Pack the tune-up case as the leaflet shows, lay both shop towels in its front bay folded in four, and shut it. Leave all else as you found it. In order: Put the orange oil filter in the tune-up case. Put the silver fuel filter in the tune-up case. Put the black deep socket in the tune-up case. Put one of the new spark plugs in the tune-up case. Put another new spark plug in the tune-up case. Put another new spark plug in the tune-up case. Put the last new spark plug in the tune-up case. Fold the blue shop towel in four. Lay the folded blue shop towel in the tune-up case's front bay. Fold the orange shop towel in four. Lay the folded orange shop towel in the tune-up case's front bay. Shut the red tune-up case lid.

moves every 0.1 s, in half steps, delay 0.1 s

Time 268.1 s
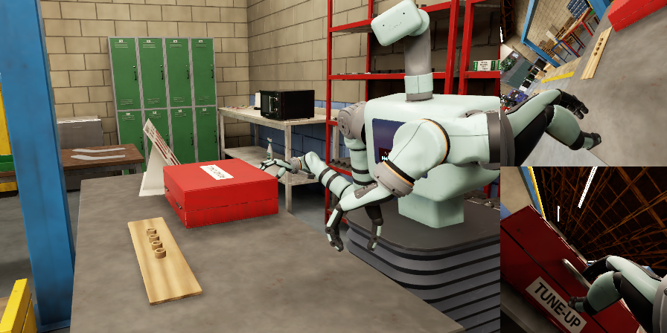C513 R506592608424558470448418475037t513518604i517568605m504566605e598609575 L542570402497600503597503478038t513486605i518435605m503435605e631519373

Rm500498500
hold
hold
R503496503
R508492503
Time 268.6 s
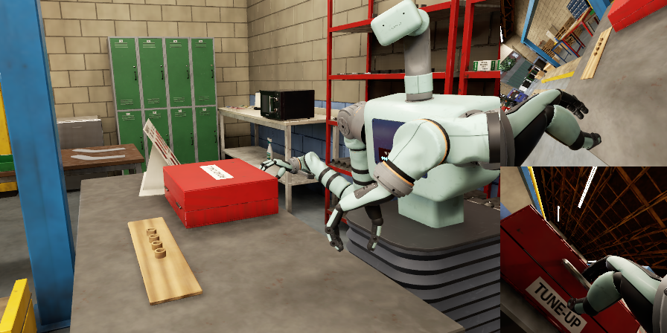C513 R506592608424558470448418475034t513517604i517563605m504563605e598609575 L542570402497600504597503478038t513486605i518435605m503435605e631519373

R513486505
R518482507
R524480509
R529476511
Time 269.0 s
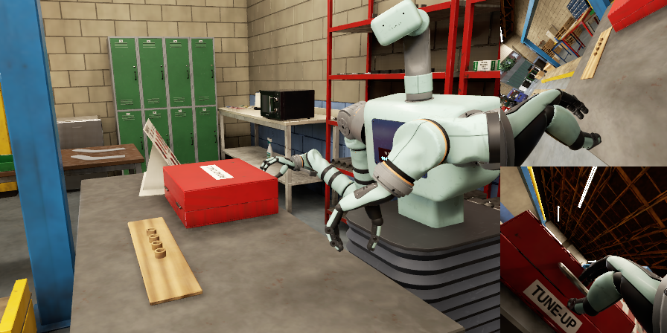C513 R509589609424558470448419475034t513517604i517563605m504563605e600609576 L542570402497600504597503478038t513486605i518435605m503435605e631519373

R532472512
R532472514e519490513
R525478511
R511488504
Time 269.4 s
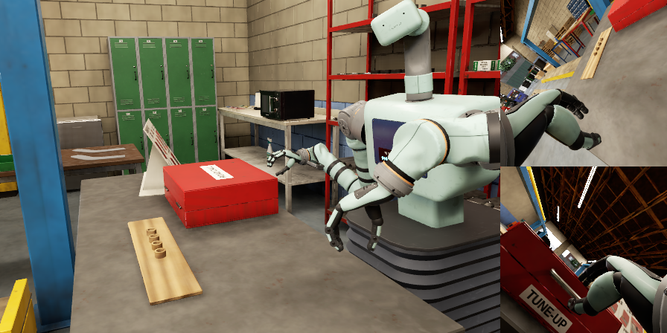C513 R516584611424558470448419475034t513516604i517563605m504563605e605606579 L542570402497600504597503478038t513486605i518435605m503435605e631519373

hold
hold
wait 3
R499500503
hold
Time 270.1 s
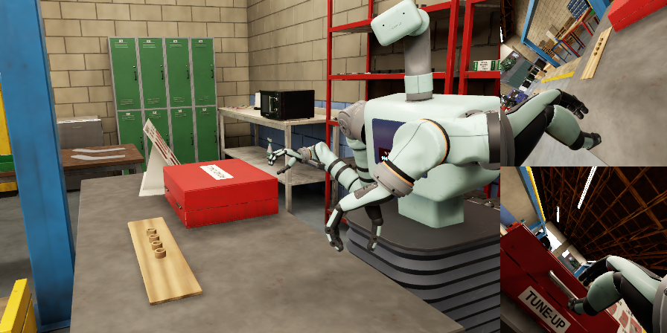C513 R516583611424558470448418475034t513516604i517563605m504563605e606606580 L542570402497600504597503478038t513486605i518435605m503435605e631519373

hold
hold
R515484504t500494500i500505500m500505500
R528470509t500488500i500511500m500511500
R532462512t500484500i500516500m500516500
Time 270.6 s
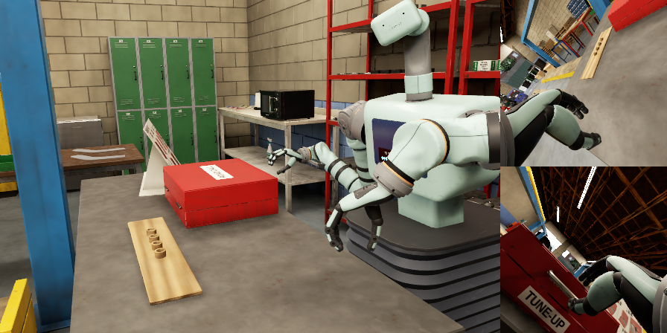C513 R517582612424558470448419475036t513516604i517564605m504564605e607605580 L542570402497600504597503478038t513486605i518435605m503435605e631519373

R530458513t500482500i500517500m500518500
R527458512t501485499i500515499m500517499
R525462511t500488498
R519468509t500494499i500505499m500506500
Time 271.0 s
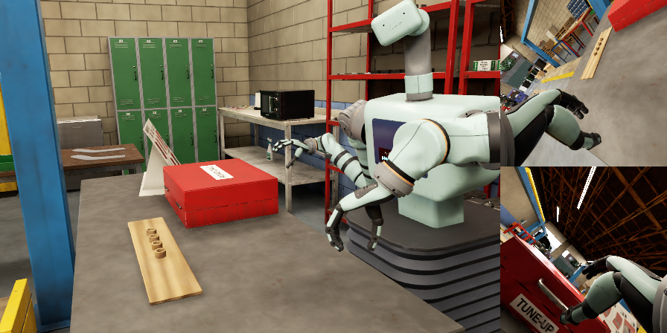C513 R523573614424558470448419475075t513496604i517584605m503584606e612601585 L542570402497600504597503478038t513486605i518435605m503435605e631519373

R516474506m500502500
R511482504t500499500
R506488504i500501500
hold
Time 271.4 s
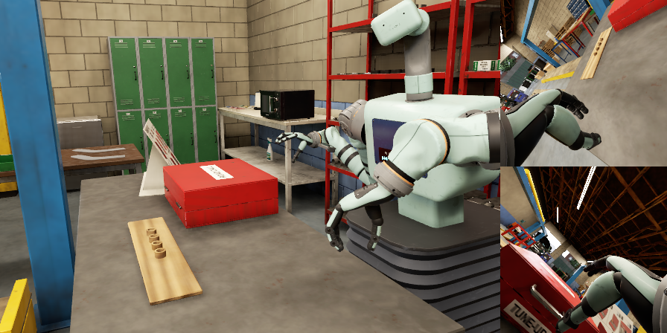C513 R527568616424558470448419475081t513490603i518589604m503590605e616598588 L542570402497600504597503478038t513486605i518435605m503435605e631519373

R503496501
R503498501
hold
hold
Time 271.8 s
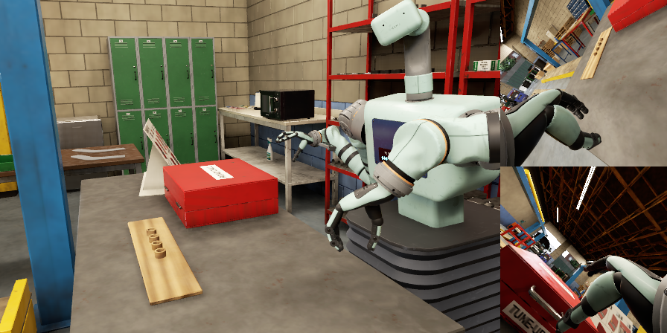C513 R527568616424558470448418475081t513489603i518590604m503590605e616598589 L542570402497600503597503478038t513486605i518435605m503435605e631519373

hold
hold
hold
hold
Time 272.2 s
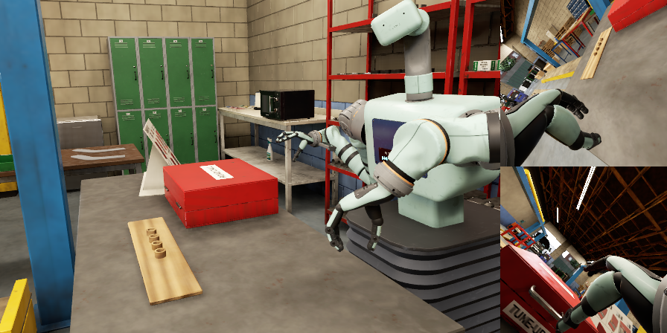C513 R527568616424558470448418475081t513489603i518590604m503590605e616598589 L542570402497600503597503478038t513486605i518435605m503435605e631519373

done
